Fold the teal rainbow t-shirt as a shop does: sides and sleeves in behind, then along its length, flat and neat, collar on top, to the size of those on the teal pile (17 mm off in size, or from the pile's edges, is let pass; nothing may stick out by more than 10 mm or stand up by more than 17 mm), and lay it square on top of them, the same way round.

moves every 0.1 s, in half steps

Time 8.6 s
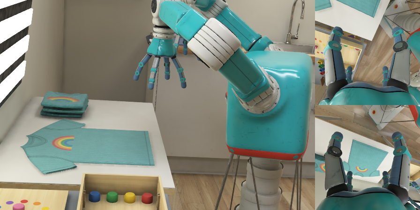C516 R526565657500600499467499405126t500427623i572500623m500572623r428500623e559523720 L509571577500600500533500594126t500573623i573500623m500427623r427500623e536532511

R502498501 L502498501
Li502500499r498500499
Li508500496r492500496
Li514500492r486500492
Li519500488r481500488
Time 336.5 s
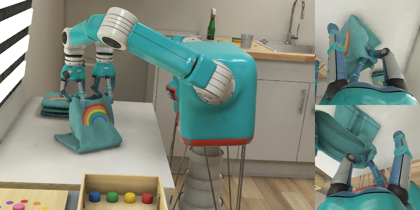C516 R461606649500600500589500546000t500492620i575500622m500505619r417500619e464563721 L438605629499600500422499437001t500508620i581500620m500493619r425500622e477535571

R529476469 L527476469
R529480469 L529480469
R527484467 L529482469
R527488469 L527488469
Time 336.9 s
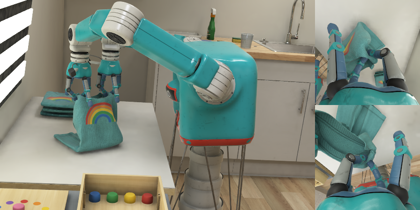C516 R467603642500600500589500546000t500492620i575500622m500505619r417500619e464560714 L443602622499600500422499437001t500508620i581500620m500494619r425500622e481531563

R525494472 L526494470
R523500474 L523500474
R522504476 L522504476
R522506477 L522506477501500498500
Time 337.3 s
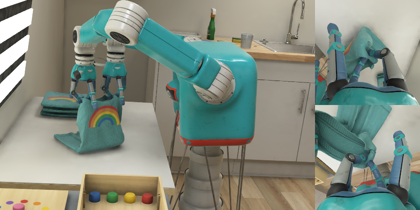C516 R472603636500600500589500546000t500492620i575500622m500505619r417500619e465559707 L448602616499600500422499437001t500508620i581500620m500494619r425500622e483529556

R519508481 L519506481
R516508482 L516508482
R516510484 L515508486
L509504490
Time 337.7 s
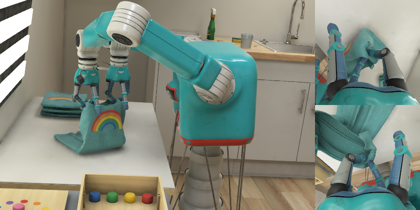C516 R475606632500600500589500546000t500492620i575500622m500505619r417500619e465560703 L451605612500600500423500437001t500508620i581500620m500494619r425500622e485529552

hold
hold
L502498501
hold
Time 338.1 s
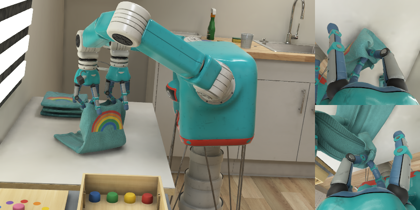C516 R475606632500600500589500546000t500492620i575500622m500505619r417500619e465561703 L451605612500600500423500437001t500508620i581500620m500494619r425500622e485530552

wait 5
R503498499
hold
R497500503 L497500503
R490502512 L491502510
R486504517 L487504515
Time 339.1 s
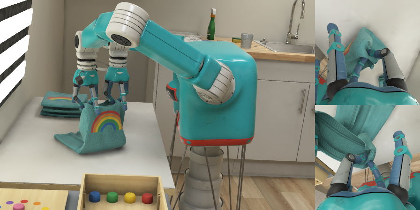C516 R473607634500600500589500546000t500492620i575500622m500505619r417500619e465561704 L450606614500600500423500437001t500508620i581500620m500493619r425500622e484530553

R486504519 L484506516
R486506519 L484508518
R483510520 L483508520
R483512522 L483510520
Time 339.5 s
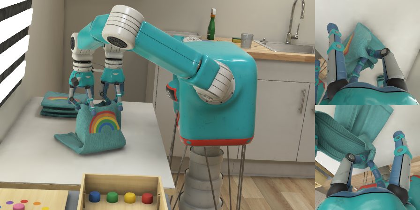C516 R469609638500600500589500546000t500492620i575500622m500505619r417500619e464563709 L446608618500600500423500437001t500508620i581500620m500493619r425500622e481532557

R483512522 L481514519
R480514523 L481516521
R480518525 L480518523499500502500
R481520526 L481520526
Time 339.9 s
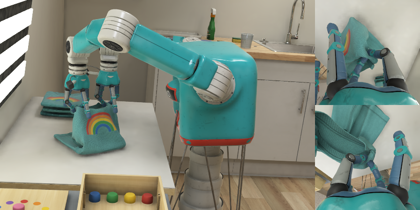C516 R465613643500600500589500546000t500492620i575500622m500505619r417500619e464566714 L441612623500600500423500437001t500508620i581500620m500493619r425500622e478536563

R481522526 L481522526
R481524526 L482524524
R481526526 L482526524
R482526524 L482526524
